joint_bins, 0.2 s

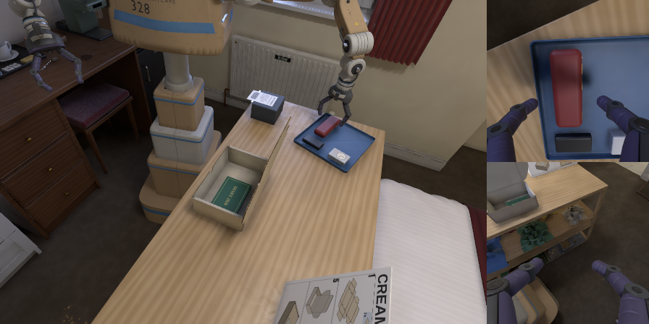R joints 112 61 -115 134 -37 -15 -156, 406 -188 270, 49 50 -71, 68 -73 -4, 67, tips 0 -42 146, 0 41 146. L joints 74 109 -114 86 -51 8 -54, 75 671 64, 0 -1 -100, 53 85 -1, 81, tips 0 48 146, 0 -49 147. Torso joints 568. Base. Camera 1022 420 736, -68 -6 -73, -17 98 7

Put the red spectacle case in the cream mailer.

128 128 128 128 128 128 128 136 128 128 128 128 128 128 129 118 105 120 150 131 133 150 128 126 128 128 128 128 128 128 128 128
